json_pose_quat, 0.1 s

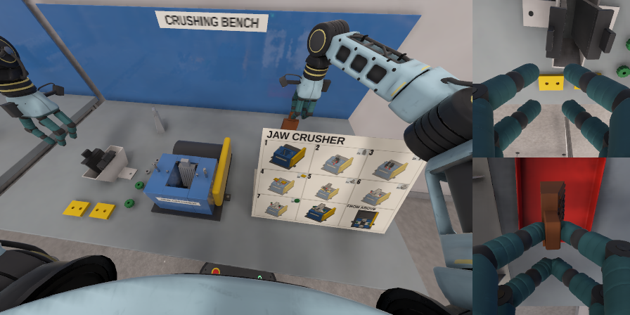R 602 -171 198, 0 0 -100, 100 -4 0, 5, tips 19 -10 129, 19 11 131, -19 5 130, -19 -4 130. L 420 567 203, -18 1 -98, -5 -100 0, 19, tips 19 18 131, 19 -18 131, -19 -17 131, -19 18 131. Camera 130 7 547, 60 5 -80, 9 -100 0
{"right": {"position": [0.602, -0.171, 0.198], "rotation": [0.000, 0.721, 0.693, -0.003], "gripper": 0.005, "thumb": [0.019, -0.010, 0.129], "index": [0.019, 0.011, 0.131], "middle": [-0.019, 0.005, 0.130], "ring": [-0.019, -0.004, 0.130]}, "left": {"position": [0.420, 0.567, 0.203], "rotation": [0.002, -0.996, 0.025, 0.091], "gripper": 0.019, "thumb": [0.019, 0.018, 0.131], "index": [0.019, -0.018, 0.131], "middle": [-0.019, -0.017, 0.131], "ring": [-0.019, 0.018, 0.131]}}

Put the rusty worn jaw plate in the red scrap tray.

{"right": {"position": [0.602, -0.176, 0.198], "rotation": [-0.001, 0.720, 0.694, -0.002], "gripper": 0.000, "thumb": [0.019, 0.019, 0.110], "index": [0.019, -0.033, 0.091], "middle": [-0.019, -0.035, 0.093], "ring": [-0.019, 0.036, 0.092]}, "left": {"position": [0.419, 0.567, 0.203], "rotation": [0.002, -0.996, 0.025, 0.090]}}
